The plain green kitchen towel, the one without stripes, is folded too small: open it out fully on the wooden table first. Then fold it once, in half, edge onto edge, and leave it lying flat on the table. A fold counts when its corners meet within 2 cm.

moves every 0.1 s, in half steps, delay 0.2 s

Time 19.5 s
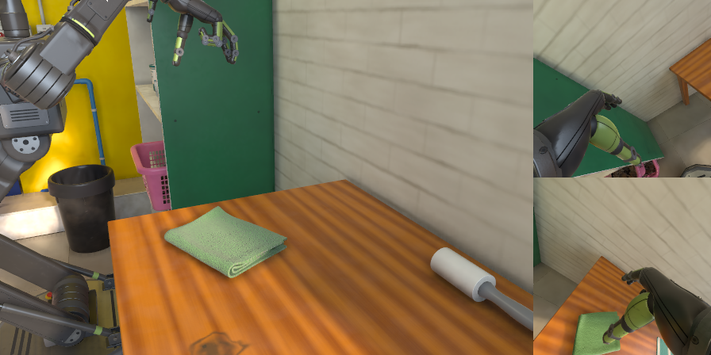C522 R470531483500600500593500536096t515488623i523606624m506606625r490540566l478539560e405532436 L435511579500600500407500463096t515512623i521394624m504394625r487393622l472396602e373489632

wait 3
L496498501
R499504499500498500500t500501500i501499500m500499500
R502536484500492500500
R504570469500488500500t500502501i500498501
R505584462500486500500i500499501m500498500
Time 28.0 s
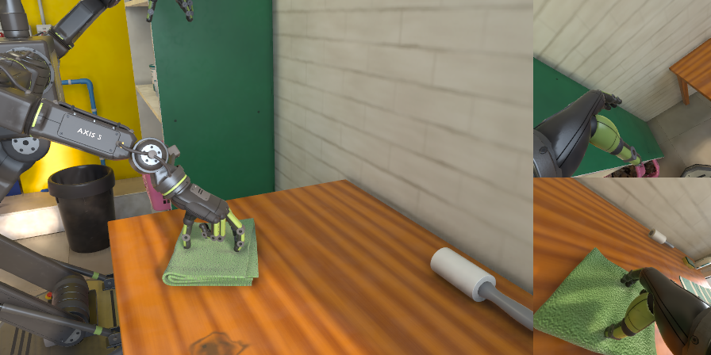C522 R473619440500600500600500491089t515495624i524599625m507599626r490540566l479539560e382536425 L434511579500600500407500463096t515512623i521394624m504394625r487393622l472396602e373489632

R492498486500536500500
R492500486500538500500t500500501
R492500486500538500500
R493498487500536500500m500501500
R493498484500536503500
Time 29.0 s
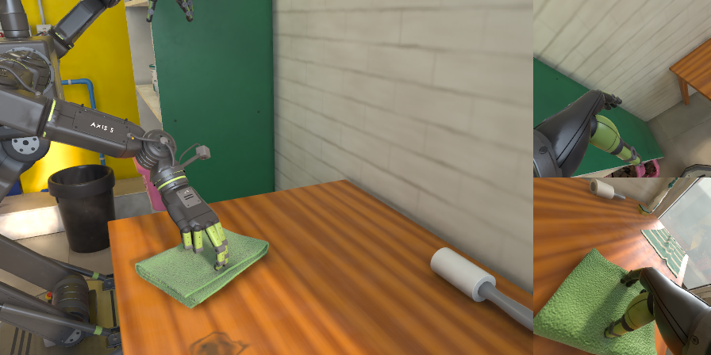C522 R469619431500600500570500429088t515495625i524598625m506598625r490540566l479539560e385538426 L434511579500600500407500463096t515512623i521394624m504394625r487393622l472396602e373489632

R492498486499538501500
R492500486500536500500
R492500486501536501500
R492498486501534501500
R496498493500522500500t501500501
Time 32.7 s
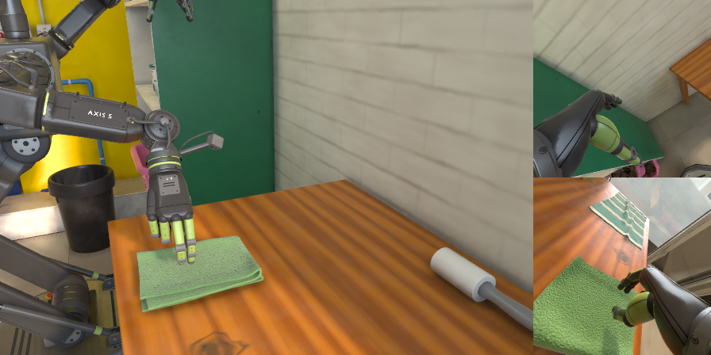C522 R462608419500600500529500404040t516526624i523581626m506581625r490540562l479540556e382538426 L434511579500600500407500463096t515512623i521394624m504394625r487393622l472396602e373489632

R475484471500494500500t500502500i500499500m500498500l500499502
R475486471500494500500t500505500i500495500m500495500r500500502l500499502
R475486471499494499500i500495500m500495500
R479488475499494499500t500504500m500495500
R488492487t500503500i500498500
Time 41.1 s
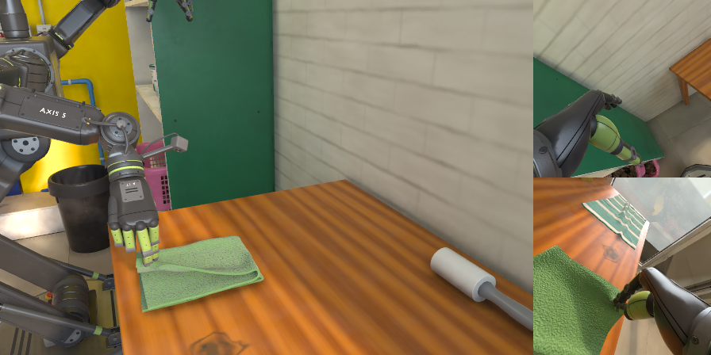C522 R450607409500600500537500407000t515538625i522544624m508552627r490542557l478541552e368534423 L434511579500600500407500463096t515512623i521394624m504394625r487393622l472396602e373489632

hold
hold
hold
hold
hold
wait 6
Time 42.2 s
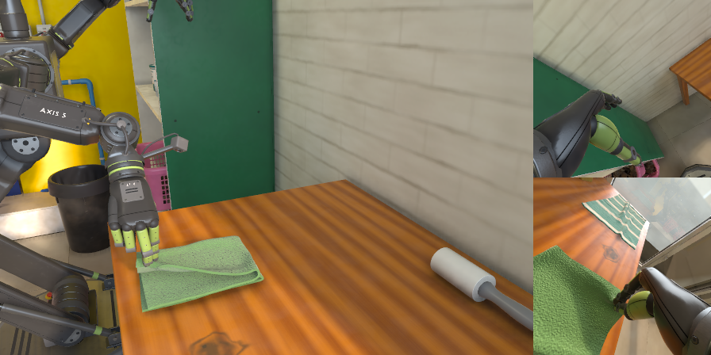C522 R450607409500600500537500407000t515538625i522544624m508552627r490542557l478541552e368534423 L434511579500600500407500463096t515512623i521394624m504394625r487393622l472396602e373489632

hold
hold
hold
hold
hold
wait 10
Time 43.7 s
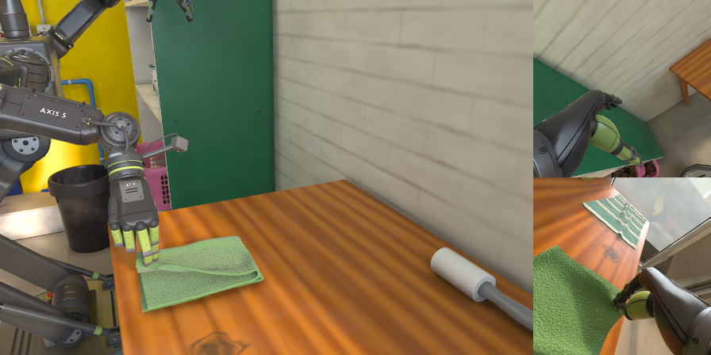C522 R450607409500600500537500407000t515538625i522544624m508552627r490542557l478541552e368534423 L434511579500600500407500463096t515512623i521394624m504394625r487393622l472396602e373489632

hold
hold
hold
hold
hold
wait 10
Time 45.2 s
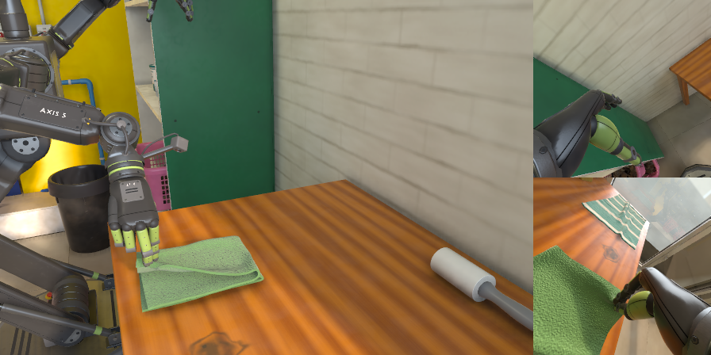C522 R450607409500600500537500407000t515538625i522545624m508552627r490542557l478541552e368534423 L434511579500600500407500463096t515512623i521394624m504394625r487393622l472396602e373489632

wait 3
R489464529507498504500
R479434556514496506500
R474428572517496506500
R470440579517496509500
R468456586518496510500
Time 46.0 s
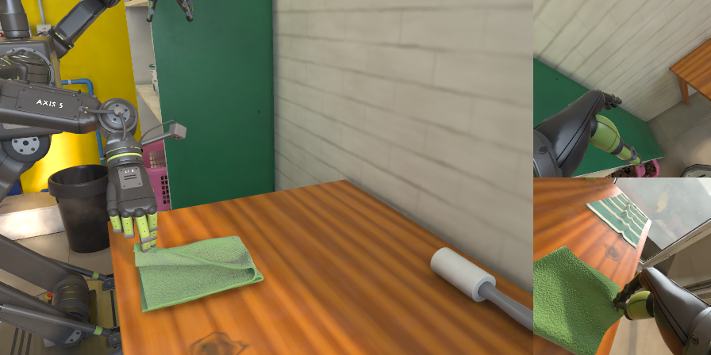C522 R448600415498600505538505408000t515538625i522545624m508552627r490542557l478541552e365533423 L434511579500600500407500463096t515512623i521394624m504394625r487393622l472396602e373489632

R467472590520496509500
R467490593518496508500e500506500
R465506594517496509500e508510500
R468526591518496510500m498493497e513508499
R470542587520496509500e513506499
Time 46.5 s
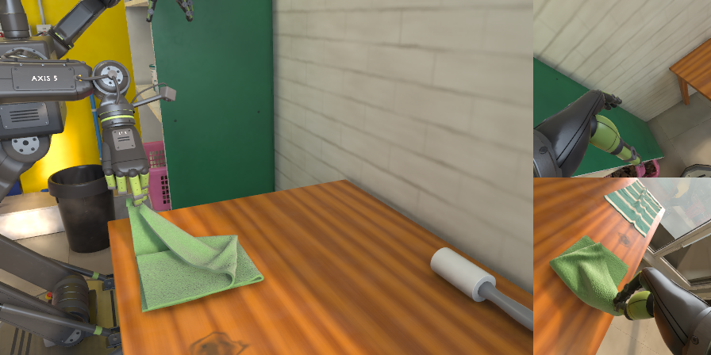C522 R439590439491597520540522411000t515538625i523545624m508552627r490542557l478541552e362532423 L434511579500600500407500463096t515512623i521394624m504394625r487393622l472396602e373489632

R471556577518496508500e518504502
R476566567517496509500e523506501
R480564552511498506500
R485556539507498502500
R488552531
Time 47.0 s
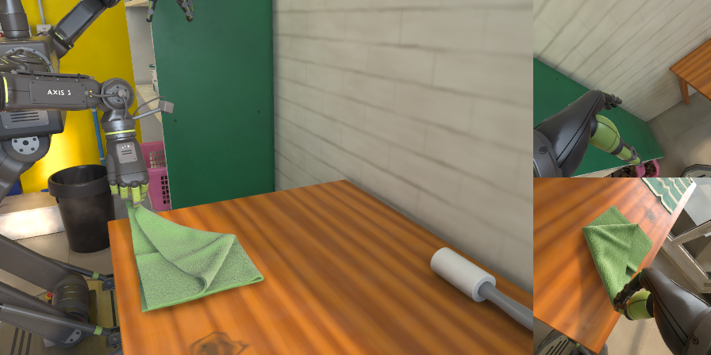C522 R431601459483593534541538417000t514538625i523545624m506551627r490542557l478541552e367534423 L434511579500600500407500463096t515512623i521394624m504394625r487393622l472396602e373489632

R490546524
R494526514t501505498i501505502m500499498r500500502l500500501
Rt501494499i502515503m500510499r500500504
R499498501t501486499i503521502m500519500r500498508l501498505
Rt500484500i501521500m500517499l500499503
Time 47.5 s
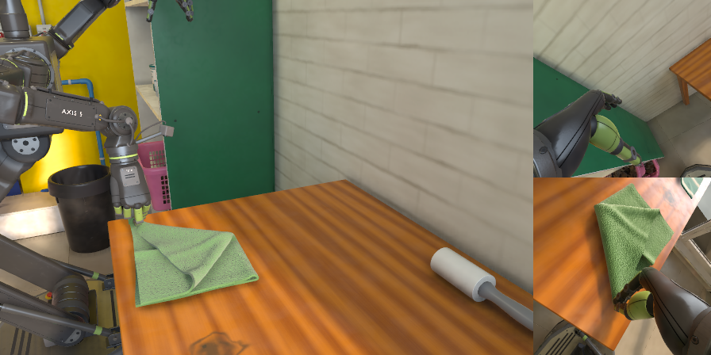C522 R428617469481591538541542419000t514538625i523546624m506552627r490542558l478541553e373535424 L434511579500600500407500463096t515512623i521394624m504394625r487393622l472396602e373489632

Rt500490500m500510499
Ri499507499r500500502l500500502
hold
hold
Rm500499500l501500502
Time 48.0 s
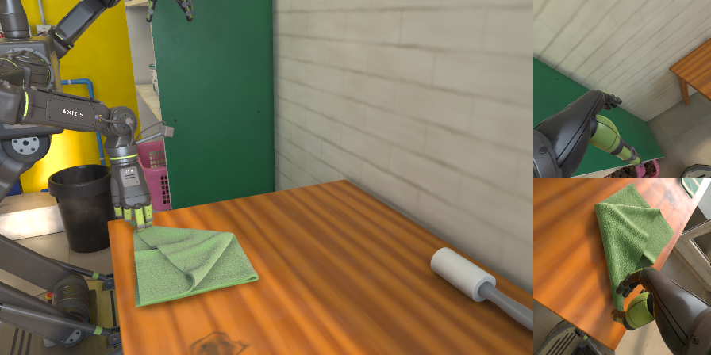C522 R428617469481591538541542419031t515524624i524570626m506570625r490540566l478540557e373535424 L434511579500600500407500463096t515512623i521394624m504394625r487393622l472396602e373489632

hold
hold
hold
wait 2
R500462500
R502430493
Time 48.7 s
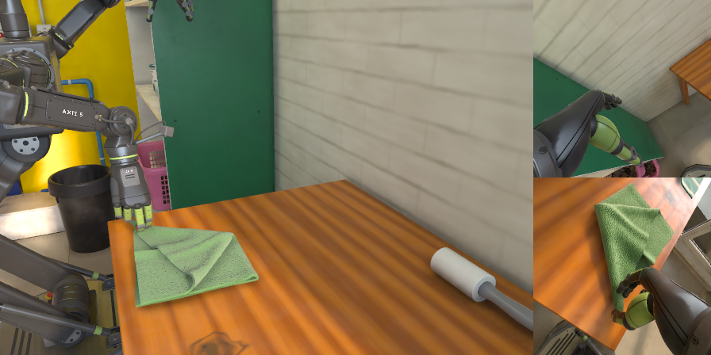C522 R428617469481591538541542419031t515524624i524570626m506570625r490540566l479539560e373535424 L434511579500600500407500463096t515512623i521394624m504394625r487393622l472396602e373489632

R511438471494502497500
R520460448489502497500e477502497
R530478427485504495500
R536492413482504492500
R538496406480504491500
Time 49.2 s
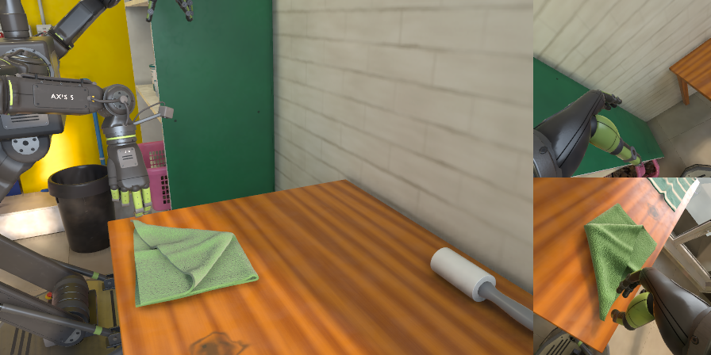C522 R431605462483592534541538417031t515524624i524570626m506570625r490540566l479539560e367534423 L434511579500600500407500463096t515512623i521394624m504394625r487393622l472396602e373489632

R538496406482504490500t500501500i500499500
R538496406482504490500
R538496406480504491500e501506499
R536496407480504491500
R538498409480504491500m500499500
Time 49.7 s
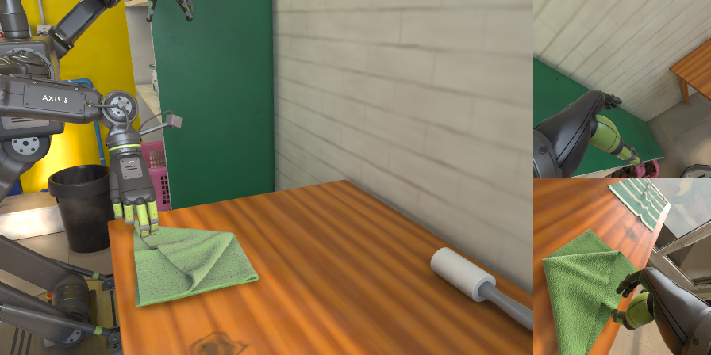C522 R442604433492598517539519410030t515524624i524569626m506570625r490540566l479539560e365533423 L434511579500600500407501463096t515512623i521394624m504394625r487393622l472396602e373489632

R536498407482504492500
R536498413482504492500
R524498444487502493500
R509498478
hold
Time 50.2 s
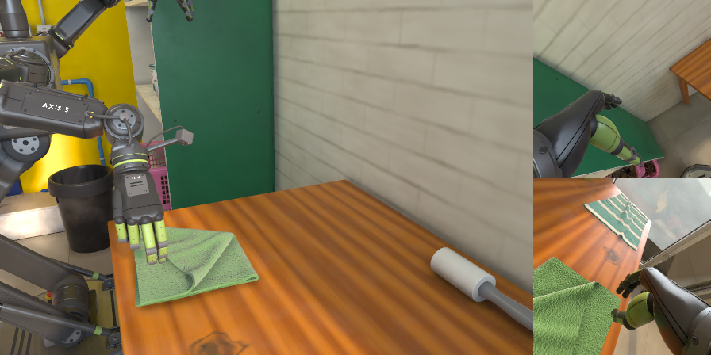C522 R452604408499600502537502407029t515525624i524569626m506569625r490540566l479539560e369534423 L434511579500600500407501463096t515512623i521394624m504394625r487393622l472396602e373489632

R499498501497500500500
R500498503
hold
hold
hold
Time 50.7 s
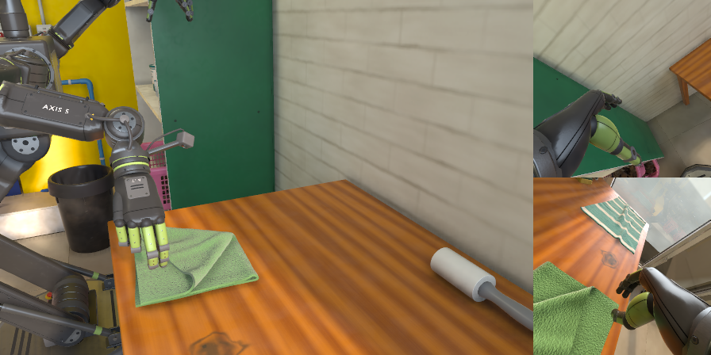C522 R453604406500600500537500407029t515525624i524569626m506569625r490540566l479539560e370534423 L434511579500600500407500463096t515512623i521394624m504394625r487393622l472396602e373489632

hold
hold
hold
hold
hold
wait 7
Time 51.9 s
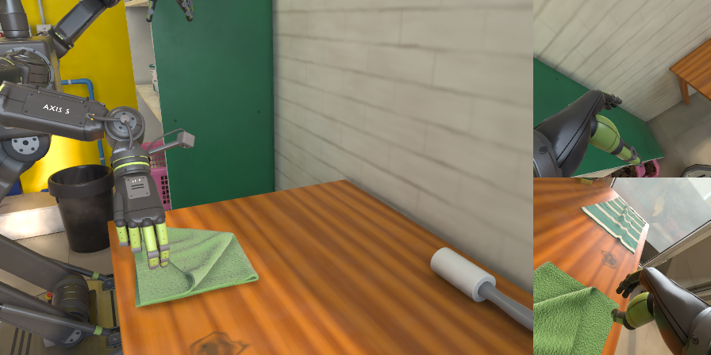C522 R453604406500600500537500407029t515525624i524569626m506569625r490540566l479539560e370534423 L434511579500600500407500463096t515512623i521394624m504394625r487393622l472396602e373489632

hold
hold
R488530508
R478558512
R484554510
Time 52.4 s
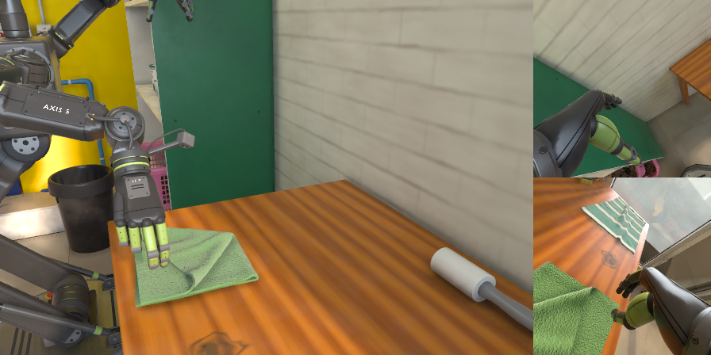C522 R453604406500600500537500407029t515525624i524569626m506569625r490540566l479539560e370534423 L434511579500600500407500463096t515512623i521394624m504394625r487393622l472396602e373489632

R493538504
R499528501
R499524501
R499516501
hold
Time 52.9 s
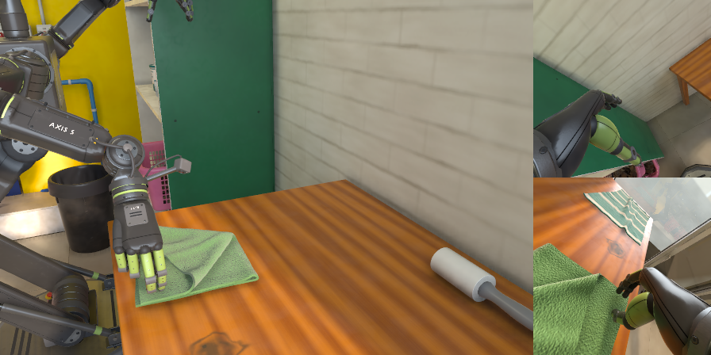C522 R451617408500600500537500407029t515525624i524569626m506569625r490540566l479539560e372534424 L434511579500600500407500463096t515512623i521394624m504394625r487393622l472396602e373489632

R499500501
Rt500505500i500494500m500496500
hold
Ri500494500m500496500
Rt500505500i500494500m500496500
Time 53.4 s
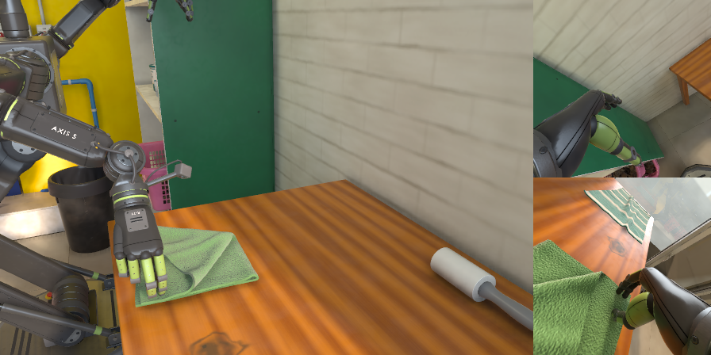C522 R450619408500600500537500407028t515525624i524568626m506568625r490540566l479539560e374534424 L434511579500600500407500463096t515512623i521394624m504394625r487393622l472396602e373489632

Ri500494500m500496500
Rt500504500i500493499m500495500
Rt500505500i500493499m500495500
Rt499505500i500494500m500495500
Rt499506500i500495500m500495500
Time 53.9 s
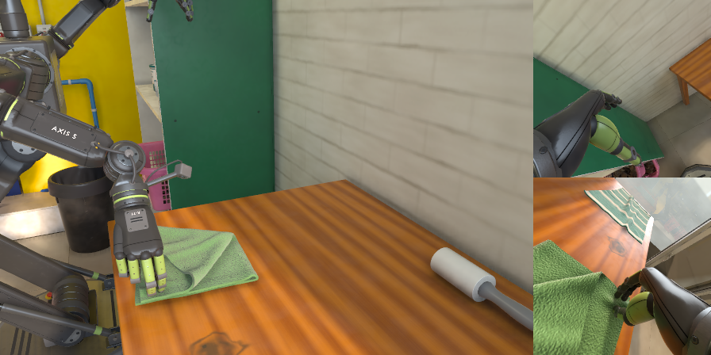C522 R450619407500600500537500407012t516532625i524557626m506560625r490540566l479539560e374534424 L434511579500600500407500463096t515512623i521394624m504394625r487393622l472396602e373489632

Rt500506500i500494500m500495500
Rt500506500i500494499m500495500
Rt500506500i499495499m500494500
Rt500507499m500494499
Rt500507499m500493499
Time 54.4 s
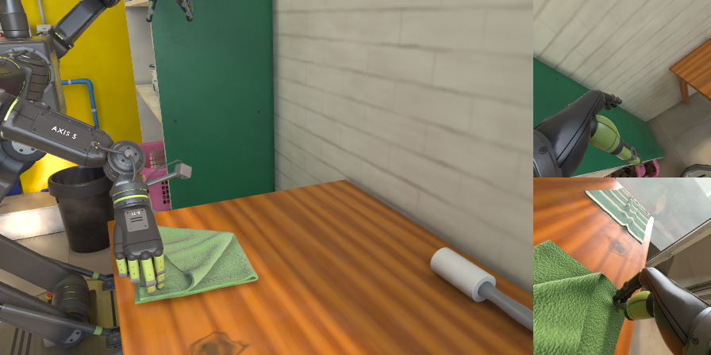C522 R450619407500600500537500407000t515539625i525550625m506554626r490540566l479539560e374534424 L434511579500600500407500463096t515512623i521394624m504394625r487393622l472396602e373489632

Rt500505498i499498499m500497498
Rt501509497i499495498m499497498r500500498l500500498
Rm499497498r500500497
Rt501509497l500500497
Rr500500497
Rr500500497l501500498
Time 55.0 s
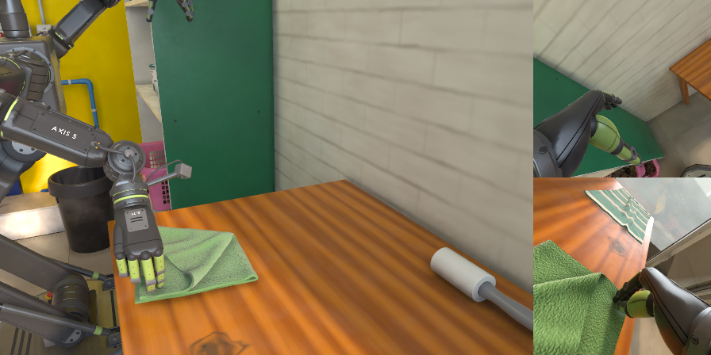C522 R450619408500600500537500407000t514542625i524548625m506550625r490540565l479539558e374534424 L434511579500600500407500463096t515512623i521394624m504394625r487393622l472396602e373489632

Rr500500497l501501498
Rm500496498l500500498
R499496501t501505498i499499499m500499498r500501500l501500500
R499492501t501499499i500503500m500503499r500500502l500500502
R499492501t501491500i499510501m500509500l500500503
R499492501t500494500i499507500m500505500r500500502l500500503
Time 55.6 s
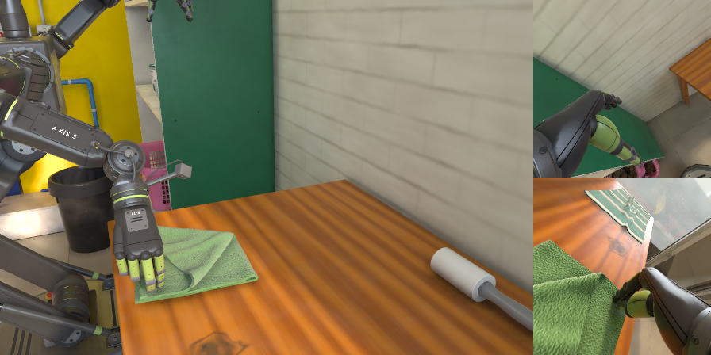C522 R450619408500600500537500407000t514543625i525548625m506550625r490540561l479540555e373534424 L434511579500600500407500463096t515512623i521394624m504394625r487393622l472396602e373489632

R499492501t500490501i500512501m500509501r500500502l500500502
R500492503t500495500i500506500m500505500r500500502l500500502
R500492503t500492500i500509500m500508500r500500502
R499492501t500496500i500504500m500504500l500499501
R499492501t500493500i500507500m500506500
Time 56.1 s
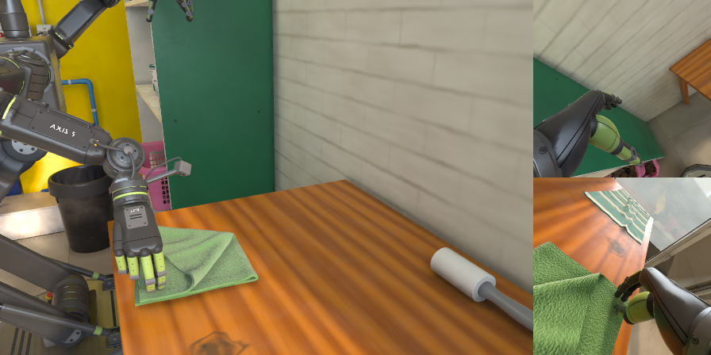C522 R450618408500600500537500407013t515533625i524561626m506561625r490540564l479540559e373534424 L434511579500600500407500463096t515512623i521394624m504394625r487393622l472396602e373489632

hold
R499504501
R499514501
R500512500
R500506500
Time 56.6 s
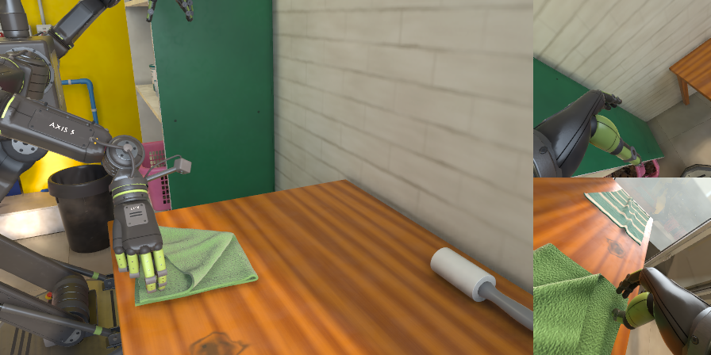C522 R450617408500600500537500407028t515525624i524569625m506568625r490540565l479539560e373534424 L434511579500600500407500463096t515512623i521394624m504394625r487393622l472396602e373489632

hold
hold
Rt500506500i500495500m500496500
hold
Rt500506500i500495500m500495500
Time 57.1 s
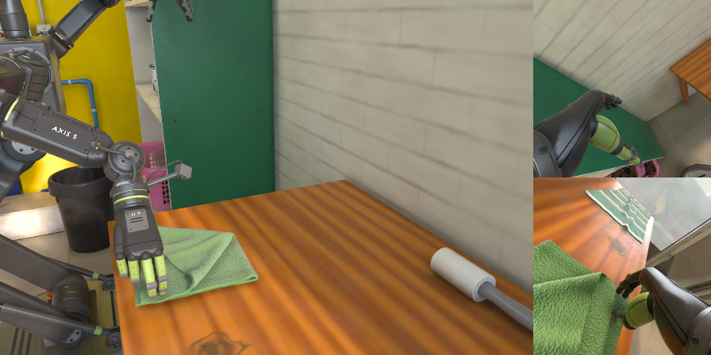C522 R450619408500600500537500407029t515525624i524569625m506568625r490540565l479539560e374534424 L434511579500600500407500463096t515512623i521394624m504394625r487393622l472396602e373489632

Rt500505500i500495500m500495500
Rt500505500i500495500m500495500
Rt500506500i500494500m500495500
Rt500506500i500494500m500495500
Rt500507499i500494500m500495500
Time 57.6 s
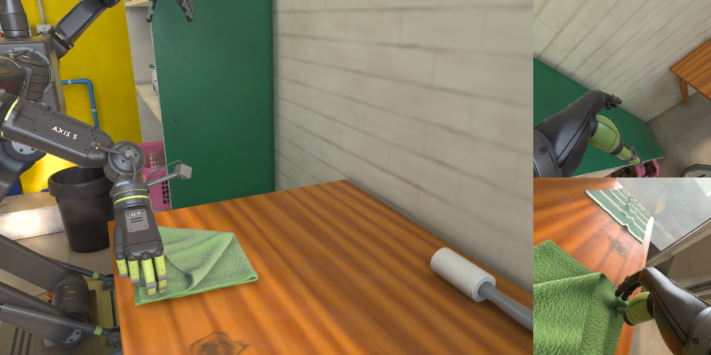C522 R450619408500600500537500407014t515532625i524561626m506561625r490540565l479539560e374534424 L434511579500600500407500463096t515512623i521394624m504394625r487393622l472396602e373489632

Rt500507500i499493500m500495500
Rt500507499i499493499m500494499
Rt500507499i500492498m500494499
Rt500509499i500493498m500494499
Rt500504499m500494500
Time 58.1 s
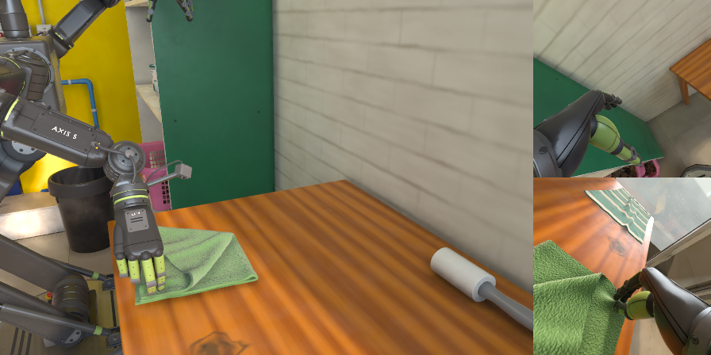C522 R451619408500600500537500407002t515538626i524553626m506555626r490540565l479539560e374534424 L434511579500600500407500463096t515512623i521394624m504394625r487393622l472396602e373489632

Rm500493499
Rt501510497i498497499m499495498
Rt501515496i498496499m499495497r500501498l501501498
Rr500500497
Rl501500497
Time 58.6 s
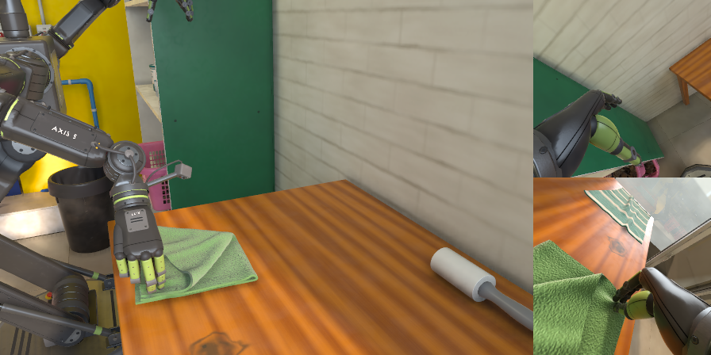C522 R451619407500600500537500407000t515536626i525550625m507552627r490540565l479539560e374534424 L434511579500600500407500463096t515512623i521394624m504394625r487393622l472396602e373489632

Rr500500497l500500498
Rt501514496i498495498r500500497l500500498
Rl500500498
R500494503r499500497l500500498e496508498
R508472514l500501498
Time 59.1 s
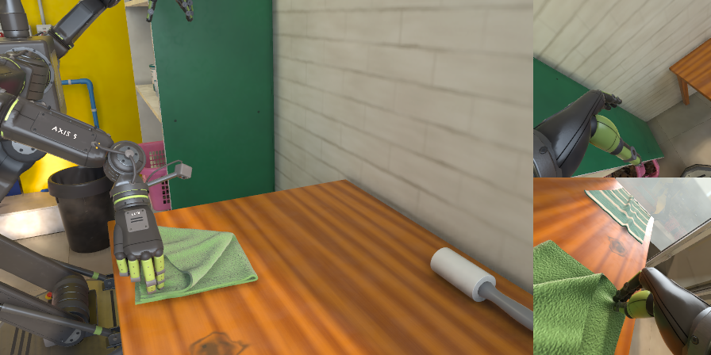C522 R451619408500600500537500407000t514537626i524550626m506553627r491540561l479540556e374534424 L434511579500600500407500463096t515512623i521394624m504394625r487393622l472396602e373489632

R516448526r500501498l500501498
R521436530
R519440529r500502499l500501499
R511462520
R503486509
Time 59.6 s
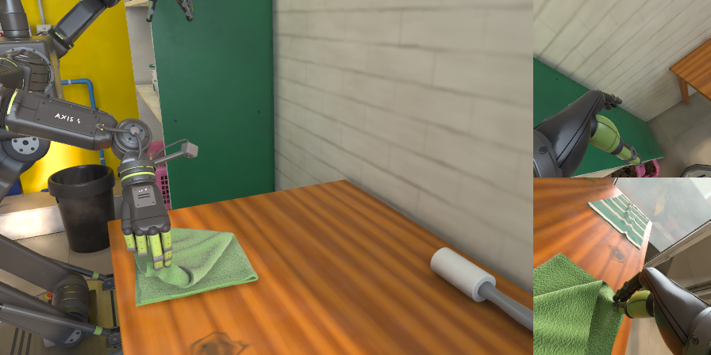C522 R454609413500600500537500407000t514538626i524551626m506553627r490541558l479541553e373535424 L434511579500600500407500463096t515512623i521394624m504394625r487393622l472396602e373489632

hold
R500498500
hold
hold
hold
R510480516500484500500
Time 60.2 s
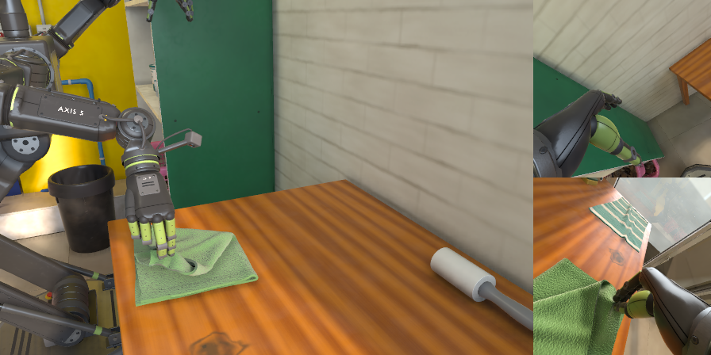C522 R455606414500600500537500407000t514538626i524551626m506553627r490542557l478541552e373535424 L434511579500600500407500463096t515512623i521394624m504394625r487393622l472396602e373489632

R520464533500468500500
R525456537501464499500
R525458537500464500500
R526460539500462500500t501514496m500494497
R527462540501462499500
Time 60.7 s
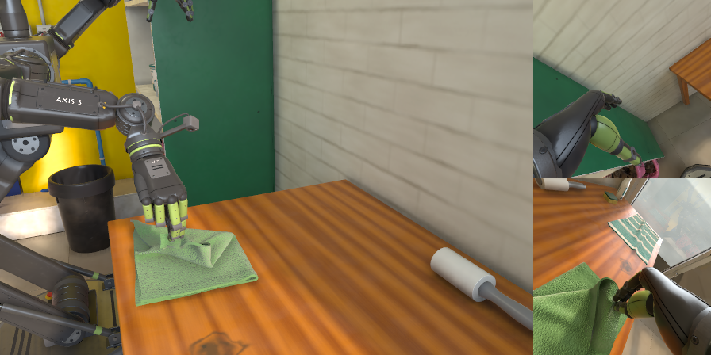C522 R460599420500600500556500417000t515538626i524551626m506553627r490542557l478541552e372535423 L434511579500600500407500463096t515512623i521394624m504394625r487393622l472396602e373489632

R527466543501464499500
R530468546499464499500
R531470547499464499500
R531470547500462500500
R531474547500462500500
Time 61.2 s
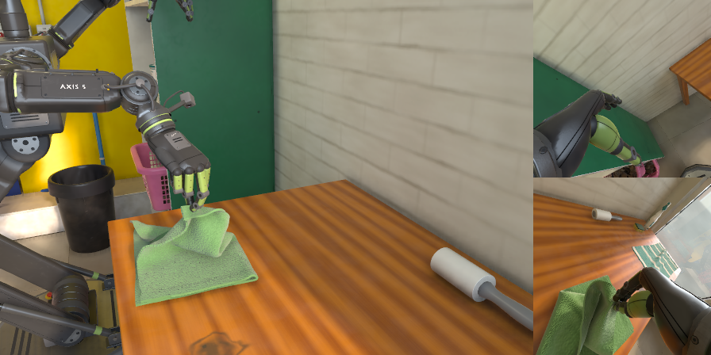C522 R467591430500600500579500439000t515538626i524551626m507553627r490542557l478541552e374535424 L434511579500600500407500463096t515512623i521394624m504394625r487393622l472396602e373489632

R534478550501464499500
R534484550501464499500
R534486550500464500500
R536488552500464500500
R536490552500462500500
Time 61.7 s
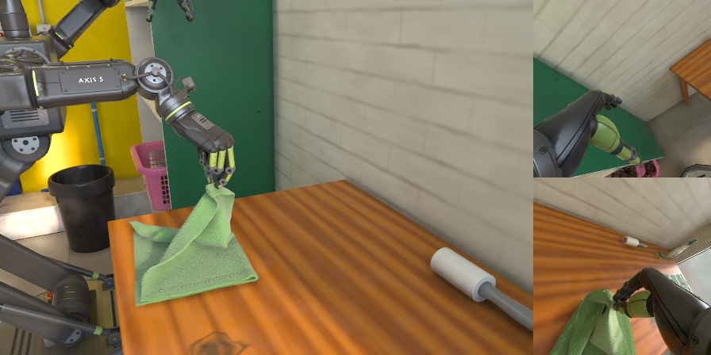C522 R477585445500600500597500474000t516538626i524551626m507553626r490542557l478541552e381537425 L434511579500600500407500463096t515512623i521394624m504394625r487393622l472396602e373489632

R534494550500464497500
R534498553500464497500
R533502552500464500500
R534506550500464500500
R534508550501464499500
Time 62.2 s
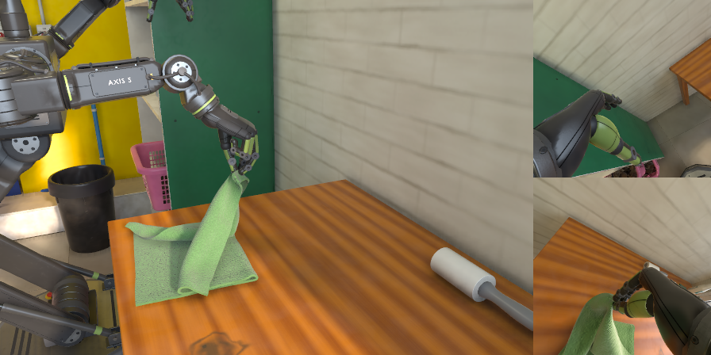C522 R488584459500600500600500509000t516538626i524551626m507552626r490542557l478541552e392539429 L434511579500600500407500463096t515512623i521394624m504394625r487393622l472396602e373489632

R531510550501464499500
R531512547499464499500
R531518547499462499500
R530520546500462500500e549506534
R529522545500464500500e547508538
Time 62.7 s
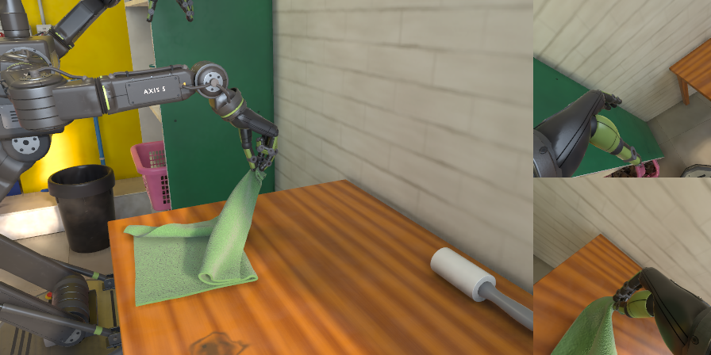C522 R498588473500600500590500543000t516538626i524551626m507552626r490542557l478541552e404543436 L434511579500600500407500463096t515512623i521394624m504394625r487393622l472396602e373489632

R530528546500464497500
R529542547500464497500
R531546547499464499500
R533552546500464500500
R531556547500462500500
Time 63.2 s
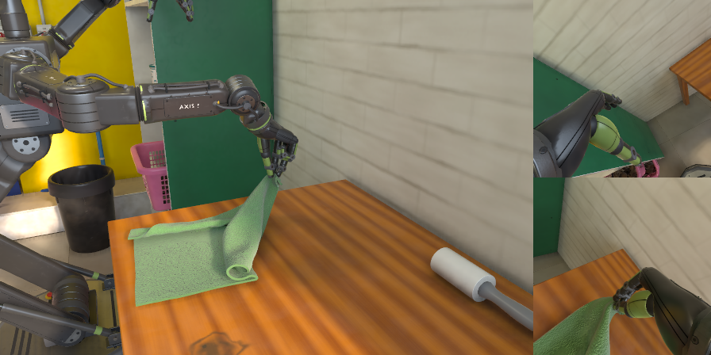C522 R507597485500600500570500571000t516538626i524552626m507552626r490542557l478541552e418547447 L434511579500600500407500463096t515512623i521394624m504394625r487393622l472396602e373489632

R529552545499464499500
R516534529499478499500
R504510510500492497500
R497498500
hold
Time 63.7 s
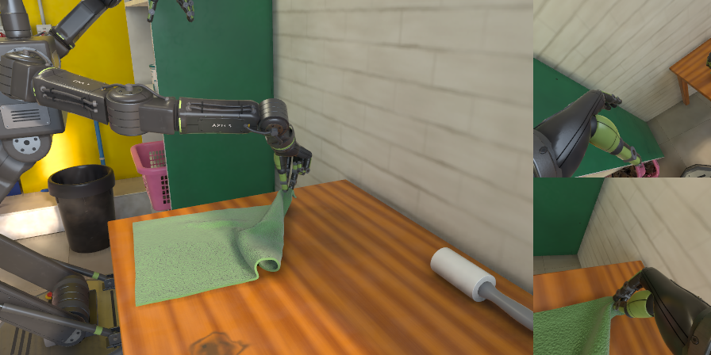C522 R514610495500600500548500588000t517538626i524552626m507552626r490542557l478541552e431554468 L435511579500600500407500463096t515512623i521394624m504394625r487393622l472396602e373489632

hold
hold
R504510510
R509522519
R512526522
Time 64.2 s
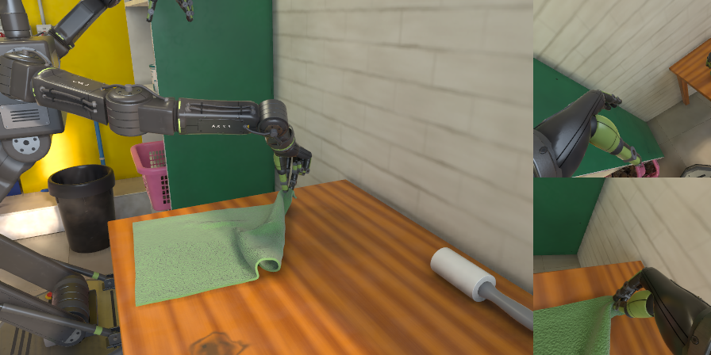C522 R514610495500600500548500588000t517538626i524552626m507552626r490542557l478541552e431554468 L434511579500600500407500463096t515512623i521394624m504394625r487393622l472396602e373489632

R512522519t499513496i498494498
R507510513t499507497i499499499m499501498r500500502l501499501
Rt499494498i500511501m500511499r500500504l500500503
R496496501t499486498i500517500m500515499r500497505l500499504
Rt499484499i500516500m500516500r500498506
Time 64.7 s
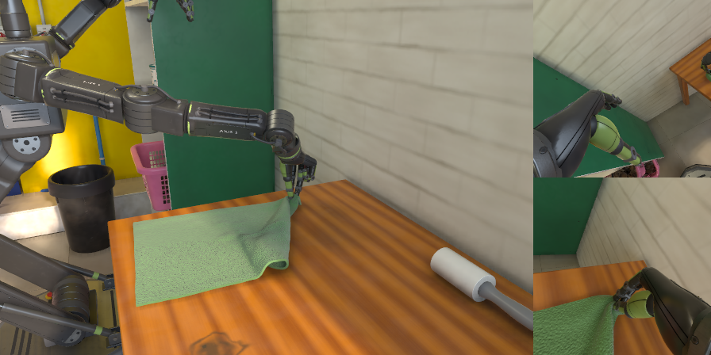C522 R518616500500600501547499588000t516538626i524553626m506553625r490542559l479541553e435556480 L435511579500600500407500463096t515512623i521394624m504394625r487393622l472396602e373489632

R494498500499500501500t499489500i499510499
Rr500500502l500500502
Rt500499500i500501499m500501500r500500502
hold
hold
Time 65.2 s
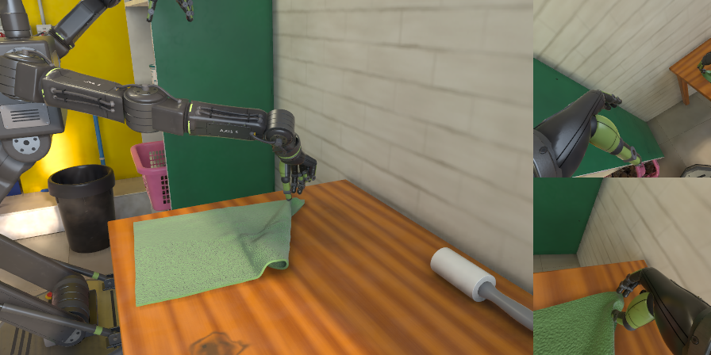C522 R518616499500600500547500588032t515523624i523570626m506571625r490540565l478540557e436556481 L434511579500600500407500463096t515512623i521394624m504394625r487393622l472396602e373489632

Rl501499502
R496496501
Rl501499501
R496490501
R494462500
R493436496
R488434481500510500500
R482448467500520500500t500498500i500502500m500501500
